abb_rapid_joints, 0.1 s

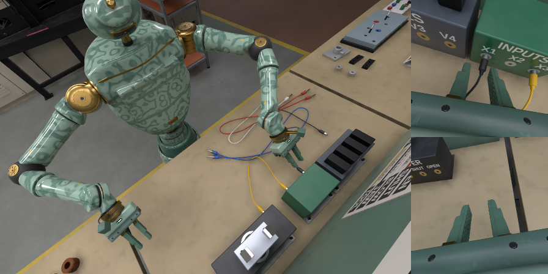R joints 46 74 -50 117 -154 54 33, 552 -359 952, 76 9 -64, 12 -99 0, 28. L joints 95 35 -114 79 54 -51 -85, 694 252 882, 70 7 -71, 9 -100 0, 28. Torso joints 307. Base. Camera 787 -143 1596, -52 24 -82, 62 77 -17
T_ROB_R: MoveAbsJ [46.3,74.4,-50.0,117.4,-154.5,53.6,33.0], vmax, fine, tool0;
T_ROB_R: g_MoveTo 27.7;
T_ROB_L: MoveAbsJ [94.7,35.0,-114.2,79.3,53.7,-50.8,-84.5], vmax, fine, tool0;
T_ROB_L: g_MoveTo 28.4;
Set_torso [306.7];
Set_base [0.0,0.0,0.0];

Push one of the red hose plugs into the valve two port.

T_ROB_R: MoveAbsJ [46.3,74.3,-50.1,117.4,-154.5,53.7,33.0], vmax, fine, tool0;
T_ROB_L: MoveAbsJ [96.4,40.6,-113.4,89.6,53.6,-63.2,-72.4], vmax, fine, tool0;
Set_base [0.1,0.0,0.0];
